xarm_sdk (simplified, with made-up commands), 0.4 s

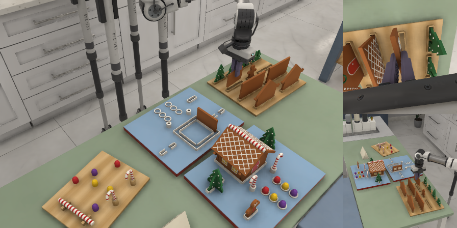R 693 48 97, 0 0 -100, -100 -5 0, 7. Base. Camera 1254 -780 781, -55 48 -68, 66 75 0
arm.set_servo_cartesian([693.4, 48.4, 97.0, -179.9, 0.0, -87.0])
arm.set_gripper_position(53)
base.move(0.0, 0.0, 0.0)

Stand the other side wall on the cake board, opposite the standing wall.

arm.set_servo_cartesian([717.6, -63.6, 136.8, -179.9, 0.3, -58.7])
arm.set_gripper_position(0)
base.move(0.0, -0.2, 0.0)
